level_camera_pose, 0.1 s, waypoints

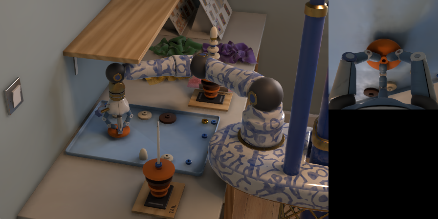R -185 1162 1688, 0 100 0, -20 0 98, 16, tips 0 -15 131, 15 8 132, -14 7 132. Base. Camera 1184, 0 54 84, 100 1 0
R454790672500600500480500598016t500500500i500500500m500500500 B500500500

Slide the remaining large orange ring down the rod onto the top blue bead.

R465790668500600500480500598002t500504497i491495494m508496494
